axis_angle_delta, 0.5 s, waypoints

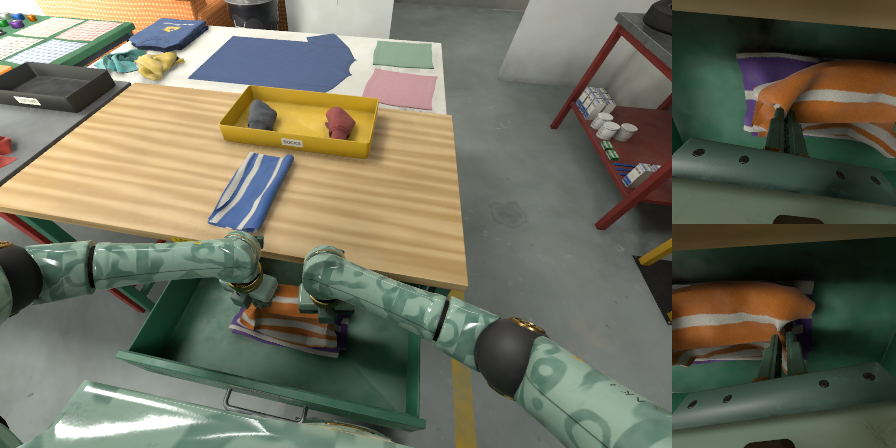R 360 72 757, 0 0 -100, 16 -99 0, 8. L 364 237 757, 0 0 -100, -18 -98 0, 3. Base. Head 10 52. Camera 127 13 1406, 61 11 -79, 17 -99 0

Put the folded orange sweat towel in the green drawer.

right position: 0.1 0.0 -1.4; gripper: 0.0
left position: 0.1 0.0 -1.4; gripper: 0.0
base: 0.0 0.0 0.0
